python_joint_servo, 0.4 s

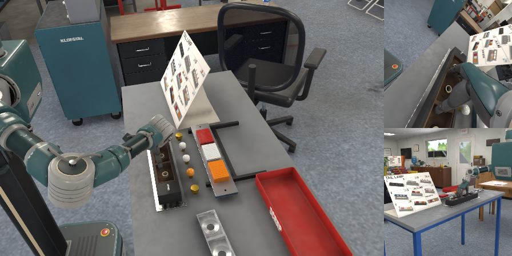R joints 74 43 -93 96 106 -53 -55, 481 -37 48, 0 0 -100, -13 99 -1, 96, tips 15 -9 124, 21 105 124, 4 104 125, -13 104 122, -28 101 104. Torso joints 732. Base. Camera 569 -887 828, 4 78 -62, 99 -9 -5
arm.servo_j([1.285, 0.743, -1.618, 1.679, 1.851, -0.921, -0.961])
arm.gripper.move(0.096)
arm.move_thumb(0.015, -0.009, 0.124)
arm.move_index(0.021, 0.105, 0.124)
arm.move_middle(0.004, 0.104, 0.125)
arm.move_ring(-0.013, 0.104, 0.122)
arm.move_little(-0.028, 0.101, 0.104)
torso.move(0.732)
base.move(0.000, 0.000, 0.000)

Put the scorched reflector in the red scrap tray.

arm.servo_j([1.374, 0.760, -1.613, 1.718, 1.898, -0.970, -0.917])
arm.gripper.move(0.084)
arm.move_thumb(0.016, 0.029, 0.126)
arm.move_index(0.021, 0.081, 0.129)
arm.move_middle(0.004, 0.093, 0.126)
arm.move_ring(-0.012, 0.097, 0.123)
arm.move_little(-0.028, 0.098, 0.105)
torso.move(0.731)
